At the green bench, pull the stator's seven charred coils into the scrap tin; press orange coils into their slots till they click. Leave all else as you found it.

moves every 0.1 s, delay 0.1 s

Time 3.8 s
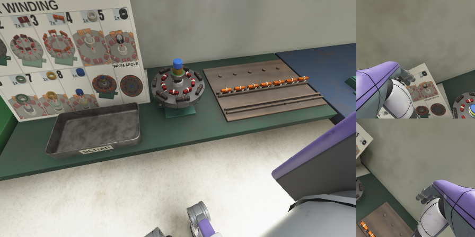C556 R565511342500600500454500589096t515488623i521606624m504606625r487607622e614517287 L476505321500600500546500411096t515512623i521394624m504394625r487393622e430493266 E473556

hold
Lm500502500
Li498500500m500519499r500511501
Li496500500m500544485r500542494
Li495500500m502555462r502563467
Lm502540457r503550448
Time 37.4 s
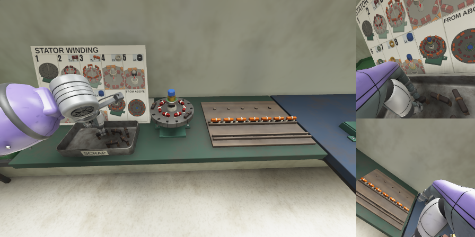C541 R605516302500600500495500600072t515488623i515606624m506543574r490540566e627522231 L434588331500600500566500425002t514465624i516442626m507455563r490456555e392544264 E497541

L500504500t500501500i500499500
Lt501502500i500498500
Lt500505500i499494500m500500502r500501502
Lt501507500i499492500r500501505
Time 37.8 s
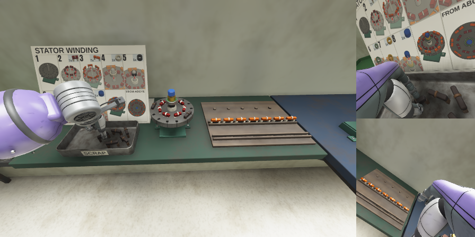C541 R605516302500600500495500600072t515488623i515606624m506543574r490540566e627522231 L434589331500600500566500425008t514469624i516437626m507455564r490457557e392544264 E497541

Lt500505500i499495499m500501507r500501505
Lm500501504r500501505
L501499500m500502505r500501505
Lm500502504r500501504
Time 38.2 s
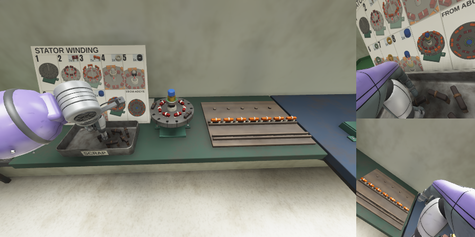C541 R605516302500600500495500600072t515488623i515606624m506543574r490540566e627522231 L434588331500600500566500425013t515473624i515434625m507457569r490458563e392544264 E497541

Lr500501503
Lm500500502
hold
L500499500m500499501
L501496500
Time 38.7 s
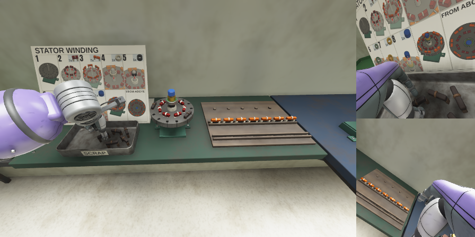C541 R605516302500600500495500600072t515488623i515606624m506543574r490540566e627522231 L434588331500600500566500425012t515473624i515434625m507458572r490459566e392544264 E497541

L502489499t500496500i500503500m499498502
L503479499
L511471494500499500500t500496500
L524466486500498500500e510486515
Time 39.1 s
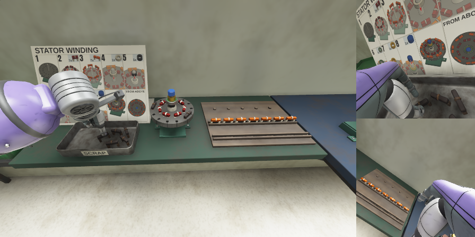C541 R605516302500600500495500600072t515488623i515606624m506543574r490540566e627522231 L438578329501600500567500425008t515469624i515436625m506456574r490459566e393542266 E497541

L537467480500497500500t501489497i501511497m500500498r500500498e517476523
L546472478499496500500t500501500i500501500m500501500r500500501e523466528
L551479480499495501500t501491497i501508497m500500499r500500499e532462532
L555483484499495501500t500504502i499496502m500500501r500500501e541461533
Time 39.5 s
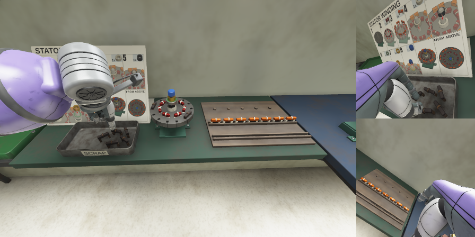C541 R605516302500600500495500600072t515488623i515606624m506543574r490540566e627522231 L458567321500600501571500430000t515463622i516443623m506457573r490459565e402529277 E497541

L558486491499495500500t500497500i500502500e550456531
L559486500499495500500t501489496i502511496m500500497r500500498e556453525
L556486509500494500500t500504501i500497501m500500501r500500501e559453517
L556486515500494500500e563453509
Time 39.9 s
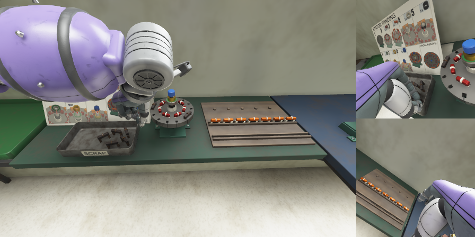C541 R605516302500600500495500600072t515488623i515606624m506543574r490540566e627522231 L482561322499600500577500436000t515462623i516443624m506457573r490460565e426510288 E497541

L555487522500495499500m500500502e565460503
L553492529500496499500e563483504
L547497533500497499500e556501505
L537505532500498500500e546516506
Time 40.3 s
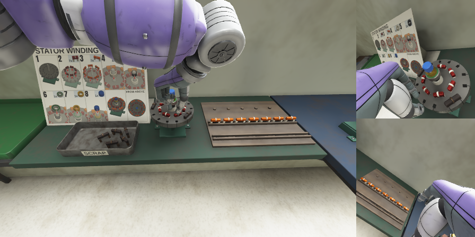C541 R605516302500600500495500600072t515488623i515606624m506543574r490540566e627522231 L502559333500600499580500441006t515468625i516438625m506456574r490459566e453501290 E497541

L524511524501499500500e530522506
L512516512e514524507
L503515505e501520506
L500508501e497510503
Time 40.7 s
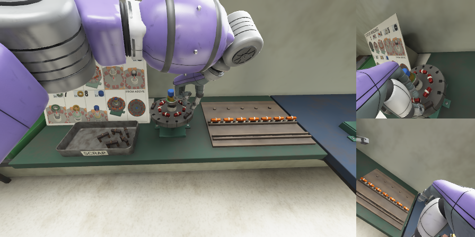C541 R605516302500600500495500600072t515488623i515606624m506543574r490540566e627522231 L509564339499600500581500441006t515468625i516438625m506456574r490459566e462509293 E497541

L500503500e499503501
Le500500500
L500500500
L499502500
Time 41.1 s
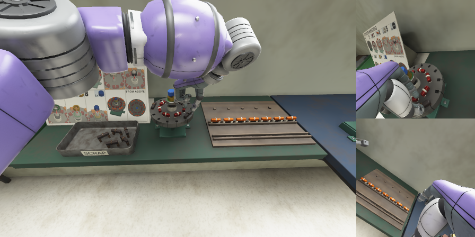C541 R605516302500600500495500600072t515488623i515606624m506543574r490540566e627522231 L509564339500600500581500441006t515468625i516438625m506456574r490459566e462510293 E497541

L499507499
L499511499e498514504
L499514500e496517504
L499512500t500494500i500505500
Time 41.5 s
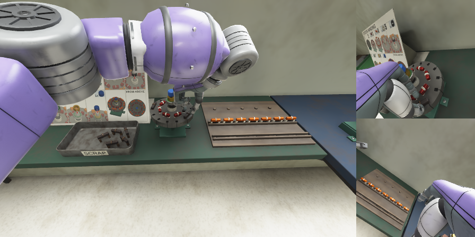C541 R605517302500600500495500600072t515488623i515606624m506543574r490540566e627523231 L508570339500600500581500441006t515468625i516438626m506456574r490459566e461515294 E497541

L500507500
L500503500t500494500i500506500
Lt500497499i500502499
Lt501486495i502513495m500500498r500500498
L500501500t503474489i505524489m500500497r500500497
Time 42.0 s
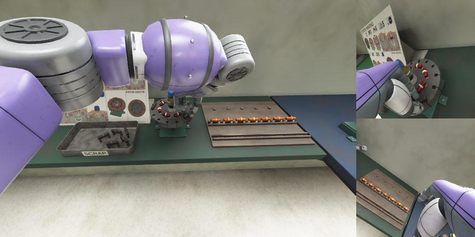C541 R605517302500600500495500600072t515488623i515606624m506543574r490540566e627523231 L508571339500600500581500441000t515465625i516443625m506456573r490459565e460516295 E497541

L500500500t504467484i506530484m500500497r500500497
L500498500m500500497r500500497
L500496500i506530484m500500497r500500497
L500494500m500500497r500500497
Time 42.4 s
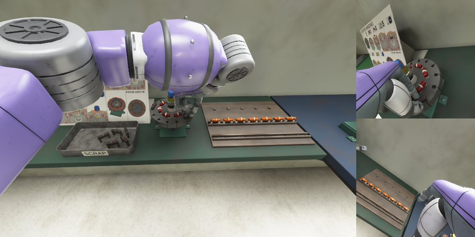C541 R605517302500600500495500600072t515488623i515606624m506543574r490540566e627523231 L508571339500600500581500441000t515463624i516443625m506456570r490459562e460516294 E497541

L500489500m500500497r500500497
L500482500
L497474498t504469485m500500497r500499497
L491466496e492471493
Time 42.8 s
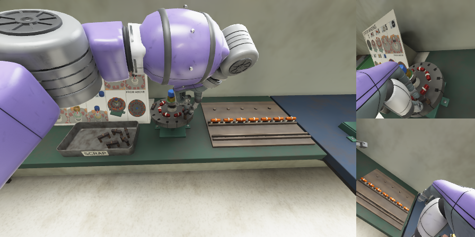C541 R605517302500600500495500600072t515488623i515606624m506543574r490540566e627523231 L508564339500600500581500441000t515463624i516443625m506456567r490459558e460513294 E497541

L478466491m500500497r500499498e479460489
L461476483500499500500e461467489
L447491480m500499498r500499499e446484491
L439503483499498500500e441486486
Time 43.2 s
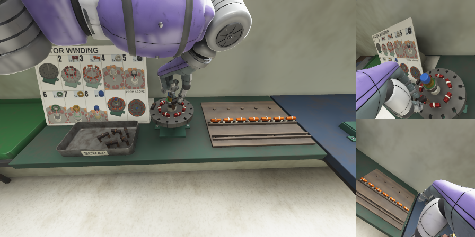C541 R605516302500600500495500600072t515488623i515606624m506543574r490540566e627522232 L493553333500600501581501442000t515463624i516443625m506456564r490458556e444499289 E497541

L436511487499498500500e443491483
L435515489499498500500e441500481
L434517493499498500500e444508480
L436518499e449511478
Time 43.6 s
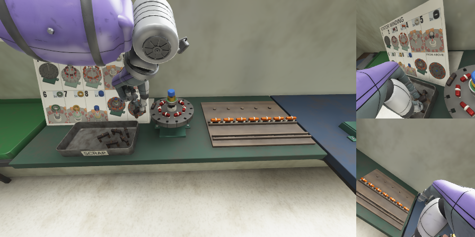C541 R605516302500600500495500600072t515488623i515606624m506543574r490540566e627522231 L465559328501600501583500444000t515463624i516443625m506455563r490457556e420498281 E497541

L437518504499498501500e453517478
L441517508e459521479
L443520512500498500500e466521480
L445525515e472521482
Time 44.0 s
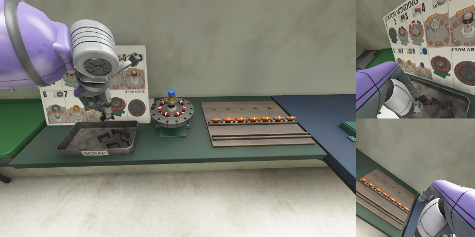C541 R605516302500600500495500600072t515488623i515606624m506543574r490540566e627522231 L436568332501600500584499446000t515463624i516443625m506455563r490457556e401506271 E497541

L456532516e482518489
L473538512
L489538508t502484494i502516493
L497532505t501500500i500501500
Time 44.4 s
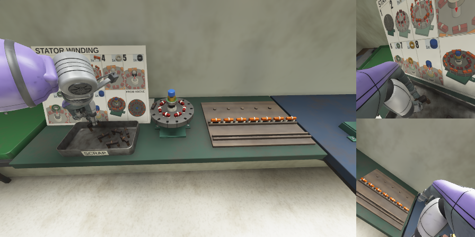C541 R605516302500600500495500600072t515488623i515606624m506543574r490540566e627522231 L426582336501600499585499447000t515463624i516443625m506455563r490457556e396515269 E497541

L500522502t500501500i500499500
Lt500501500i500499500
Lt500501500i500498500
Lt500502500i500498500
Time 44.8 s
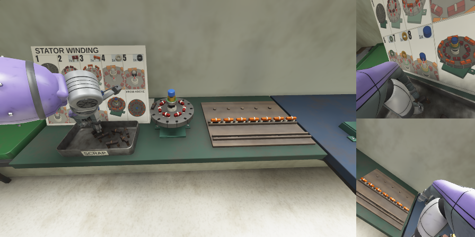C541 R605516302500600500495500600072t515488623i515606624m506543574r490540566e627522231 L426588337500600500584500446004t515466625i516440626m506455563r490457556e397517271 E497541

L500500500t500508499i500492499m500502503r500501504
Lt500507500i499494500m500501503r500501505
L500499500m500501507r500501505
L500497500t500501500m500500506r500501505
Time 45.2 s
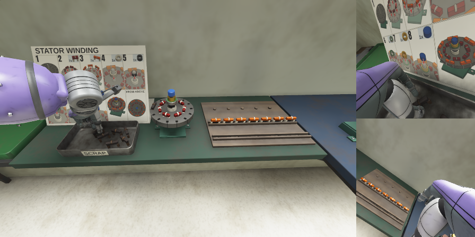C541 R605516302500600500495500600072t515488623i515606624m506543574r490540566e627522231 L426587337500600500584500446013t515473624i515433626m506457569r490459561e397517270 E497541

L501491501t500495500i500504500m500500507r500501505
L501481500500499500500t501492498i501507498
L507472502500498500500t500499500i500502500e505485501
L520466506500495500500t500497499i500504499
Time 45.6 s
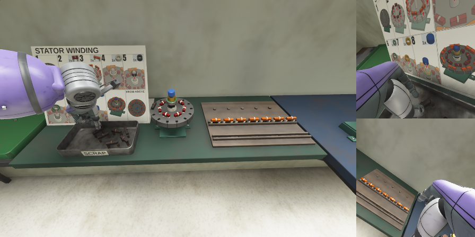C541 R605516302500600500495500600072t515488623i515606624m506543574r490540566e627522232 L428578337501600500586500449007t515468624i515437625m506457574r490460566e398514270 E497541

L534466510500492501500t501488497i502514496m500500498r500500498
L546473512500489501500t500500501i500501500m500500501r500500501
L554479515500487500500t501495499i501506499m500500499r500500499e551488532
L557485516499487500500t499507502i499492502m500500501r500500501e557491530
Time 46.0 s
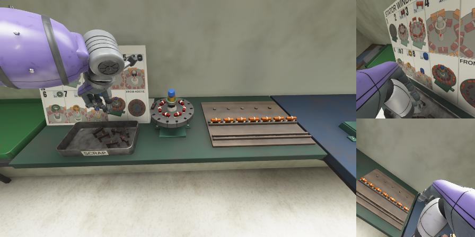C541 R605516302500600500495500600072t515488623i515606624m506543574r490540566e627522231 L445568342500600500592500461000t516464623i516443624m507457574r490460565e414508282 E497541

L557487517500487500500e560497527
L555490516500488500500e563495520
L551491515500490500500e563494514
L544492514501493500500e554499509
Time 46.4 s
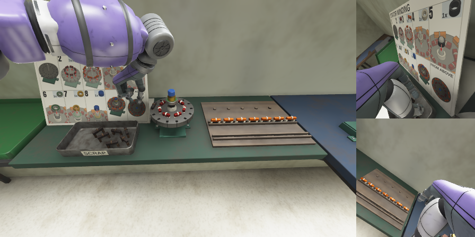C541 R605516302500600500495500600072t515488623i515606624m506543574r490540566e627522231 L469563349500600500598500479006t515468624i516438625m507456574r490460566e441505291 E497541

L530499510501496500500
L517507505
L506510502
L501507501500500500500
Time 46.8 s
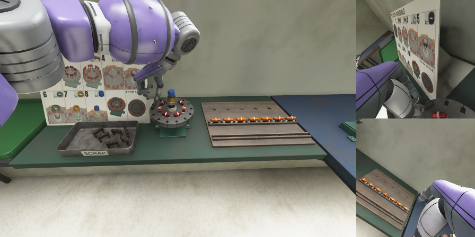C541 R605516302500600500495500600072t515488623i515606624m506543574r490540566e627522231 L477565352500600500598500482006t515468624i516438625m507456574r490460566e451509293 E497541

hold
hold
L501504499
L501508499
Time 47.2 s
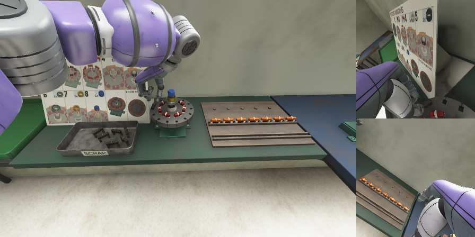C541 R605516302500600500495500600072t515488623i515606624m506543574r490540566e627522231 L478566352500600500598500482006t515468624i516438625m507456574r490460566e452509293 E497541

L500511500
L499512500t500497500i500501500
L500509500t500495500i500503501
L500504500t500495500
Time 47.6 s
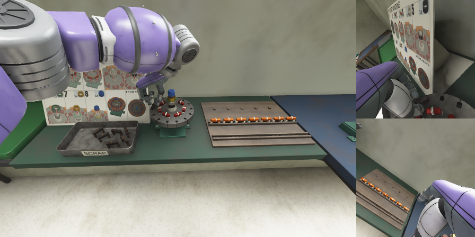C541 R605516302500600500495500600072t515488623i515606624m506543574r490540566e627522231 L478570352500600500598500483004t515466624i516439625m507456574r490460566e451512294 E497541

Lt500499500i500505500
Lt500501500i501507500
Lt501488496i502512496m500500499r500500499
Lt502475490i504523489m500500497r500500497
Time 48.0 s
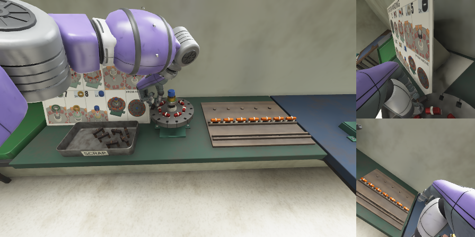C541 R605516302500600500495500600072t515488623i515606624m506543574r490540566e627522231 L478570352500600500598500482000t515465624i516443626m507456573r490459565e451512294 E497541

L501499500t504466484i506530483
L501497501t502474489i503523488m500500497r500500497
L500494502t502474489i502524488m500500497r500500497
L500491501t503472487i504527486m500500497
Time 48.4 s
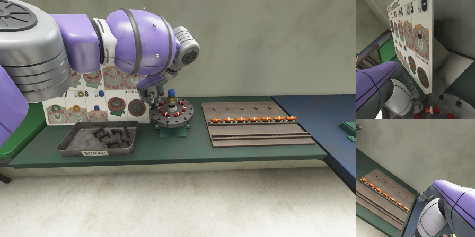C541 R605516302500600500495500600072t515488623i515606624m506543574r490540566e627522231 L478570352500600499598500482000t515464624i517443626m507456570r490459562e452512294 E497541

L499485501t505469485i505530484m500500497r500500497
L498479500m500500497
L494482498t504476490i504524489m500500497r500499497
L488486495500501500500t503484495i503516494m500500497r500499497
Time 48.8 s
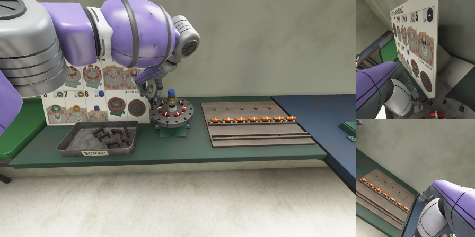C541 R605516302500600500495500600072t515488623i515606624m506543574r490540566e627522231 L477563352500600500598500482000t515463624i516443625m507456566r490459558e450508293 E497541

L474495488500504500500t503486495i503514495m500500497e465487492
L460505480500507500500m500499498r500499499e448488488
L449510476500510500500t503483494i502516493r500498499e437492482
L442512473499513500500t503481493i502520492m500499499e430496474
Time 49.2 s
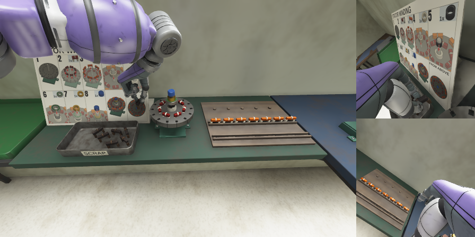C541 R605516302500600500495500600072t515488623i515606624m506543574r490540566e627522231 L461564344500600501596501473000t515464624i517442626m507455563r490457556e430504288 E497541

L441513471499514500500t503478491i503523490e432501468
L440512469499513500500t504475489i505525488e434504461
L442516471499512500500t504472487i505528486e442509459
L448523474499511500500t505469485i506530484e447521459
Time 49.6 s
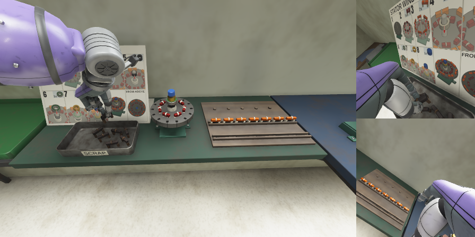C541 R605516302500600500495500600072t515488623i515606624m506543574r490540566e627522232 L433571330500600500588500452000t515463624i516443625m507455562r490456555e402505272 E497541

L464534482499508500500e463529472
L481540490500505500500t504476490i504524489
L492535496t501492497i501508497
L497524499t500501500i500499500
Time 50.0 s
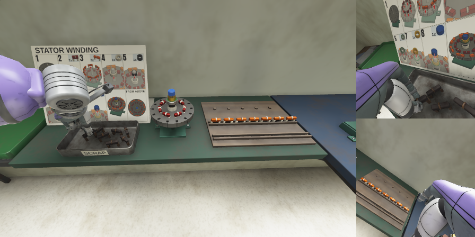C541 R605516302500600500495500600072t515488623i515606624m506543574r490540566e627522231 L425584326500600500584500446000t515463624i516442626m507455562r490456555e392516264 E497541

L499513500t500501500i500499500
Lt500502500i500499500
L500500500t500502500i500499500
Lt500505500i499495500m500500502r500501502
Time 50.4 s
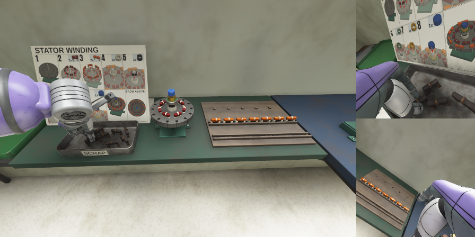C541 R605516302500600500495500600072t515488623i515606624m506543574r490540566e627522231 L425588326500600500585500447005t515467624i516440626m507455562r490457555e392517265 E497541

Lt500507500i499494499r500501505
Lt500505500m500501507r500501505
Lm500503506r500501505
R497502502t500505501i500495501 L500498500i500499500m499501507r500501505
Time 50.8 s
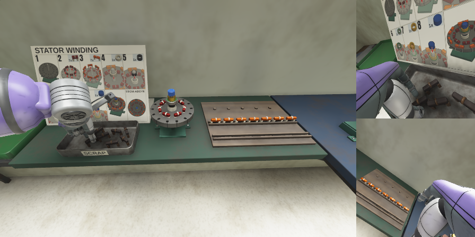C541 R605516302500600500495500600072t515488623i515606624m506543574r490540566e627522231 L425587326500600500585500447012t514472624i515434625m507457569r490458561e392517265 E497541

R491504506t500511502i500490502 L499496501m499500505r500501504
R481509513t500512501i500488501 L499489501t501506500i500495500r500501503
R469516522t500512500i500487500 L500480501
R461520529t500510500i500489500 L498468499500504500500m500500501e496487490
